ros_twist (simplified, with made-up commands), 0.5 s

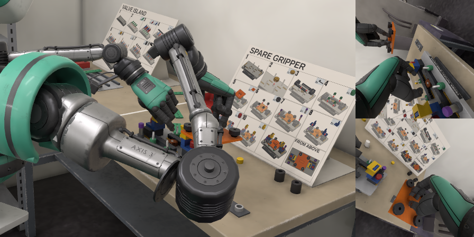R 371 -401 186, -8 -13 -99, 86 -51 0, 7, tips 16 36 123, 24 58 125, 6 58 125, -10 43 56, -22 41 51. L 485 -239 117, 46 -30 -83, 53 85 -1, 22, tips 15 -21 124, 15 -73 125, 6 -43 74, -10 -40 66, -22 -39 60. Base. Camera -584 -722 593, 86 36 -36, 41 -91 6

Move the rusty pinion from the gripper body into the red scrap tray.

right_twist: {linear: {x: 0.000, y: 0.000, z: 0.000}, angular: {x: 0.00, y: 0.00, z: 0.00}}
right_gripper: {position: 0.000}
right_thumb: {thumb_x: 0.000, thumb_y: 0.000, thumb_z: 0.000}
right_index: {index_x: 0.000, index_y: 0.000, index_z: 0.000}
right_middle: {middle_x: 0.000, middle_y: 0.000, middle_z: 0.000}
right_ring: {ring_x: 0.000, ring_y: 0.000, ring_z: 0.000}
right_little: {little_x: 0.000, little_y: 0.000, little_z: 0.000}
left_twist: {linear: {x: 0.032, y: -0.017, z: -0.097}, angular: {x: 0.00, y: 0.01, z: -0.08}}
left_gripper: {position: 0.022}
left_thumb: {thumb_x: 0.000, thumb_y: 0.000, thumb_z: 0.000}
left_index: {index_x: 0.000, index_y: 0.000, index_z: 0.000}
left_middle: {middle_x: 0.000, middle_y: 0.000, middle_z: 0.000}
left_ring: {ring_x: 0.000, ring_y: 0.000, ring_z: 0.000}
left_little: {little_x: 0.000, little_y: 0.000, little_z: 0.000}
cmd_vel: {linear: {x: 0.000, y: 0.000}, angular: {z: 0.000}}
